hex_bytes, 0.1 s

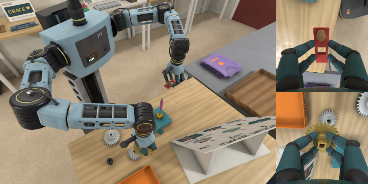R 5 598 231, 0 100 1, -54 0 84, 17, tips 19 -16 131, 19 17 131, -19 17 131, -19 -16 131. L 175 575 573, 0 100 -1, -64 1 77, 24, tips 19 19 131, 19 -21 131, -19 -21 131, -19 20 131. Base. Camera 1531, -2 75 66, 100 3 0

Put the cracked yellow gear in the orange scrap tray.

8D573E81E800800800FB3800800800800800800800800800800800800800800800800800800E96800800800800800800800800800800800800800800800
